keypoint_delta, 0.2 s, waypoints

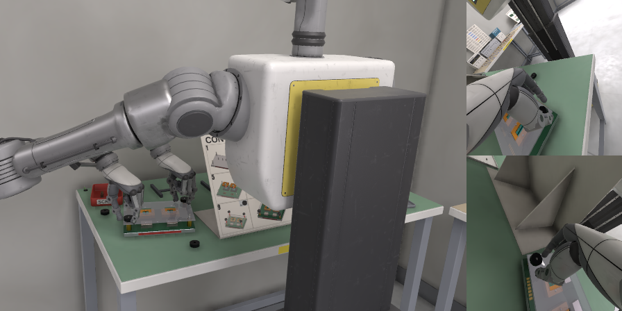R -136 528 1237, 0 100 0, 91 0 -41, 14, tips 15 31 134, 16 75 135, 7 46 75, -11 45 67. L -271 527 1086, 1 100 0, -94 1 33, 14, tips 15 -29 133, 17 -73 135, 7 -47 75, -11 -45 67. Base. Camera 589, 1 30 96, 100 -4 0

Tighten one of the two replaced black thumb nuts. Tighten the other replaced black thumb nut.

R500498501486500505513500493t498489500i500505500m500500503r500499504 L500500500486500505514500496t498510501i500493500m500500502r500502504 B500500500
